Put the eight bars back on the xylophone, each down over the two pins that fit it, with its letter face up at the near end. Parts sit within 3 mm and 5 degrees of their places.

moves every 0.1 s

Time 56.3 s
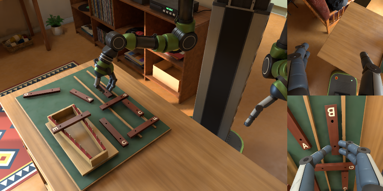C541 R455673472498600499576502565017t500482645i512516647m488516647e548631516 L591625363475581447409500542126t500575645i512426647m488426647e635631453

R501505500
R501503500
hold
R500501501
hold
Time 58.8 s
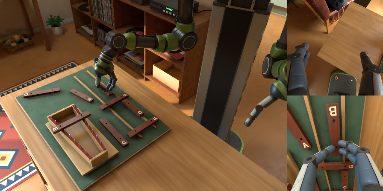C541 R455672472498600499576502565009t500491644i512517647m488517647e548631516 L591624364475581447409500542126t500575645i512426647m488426647e635631453

R502475492496495508500
R504467482491490517500
R505464467487481526500
R506464453485473531500
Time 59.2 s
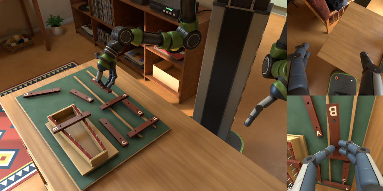C541 R455661464479597488563523574009t500491644i512517647m488517647e553630519 L591624364475581447409500542126t500575645i512426647m488426647e635631453

R504468442488466531500
R502472435492463528500
R500477430497461524500
R499481427502460519500
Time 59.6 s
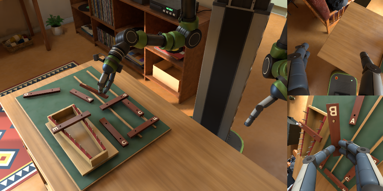C541 R455652442460586468518542589009t500491644i512517647m488517647e553630521 L591625363475581447409500542126t500575645i512426647m488426647e635631453

R498484425508459514500
R498487423513459509500
R499491422519459503500
R500495422524459497500
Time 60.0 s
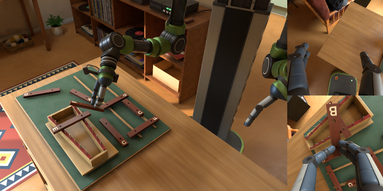C541 R454649416468588465471526592009t500491644i512517647m488517647e533631508 L591624363475581447409500542126t500575645i512426647m488426647e635631453

R501500427529462491500
R502505434532466486500
R504510448532475485500
R505512463528483486500
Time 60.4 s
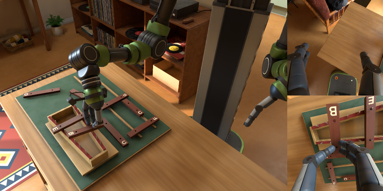C541 R454653395491599491441502581009t500491644i512517647m488517647e508619479 L591625363475581447409500542126t500575645i512426647m488426647e635631453

R505510480518490491500
hold
R502502499
hold
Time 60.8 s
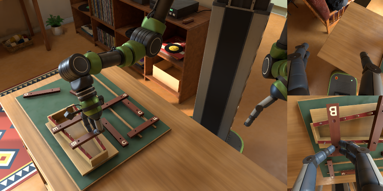C541 R456655392498600503436496577009t500491644i512517647m488517647e502611469 L591624364475581447409500542126t500575645i512426647m488426647e635631454

hold
hold
hold
R502499499500501500500
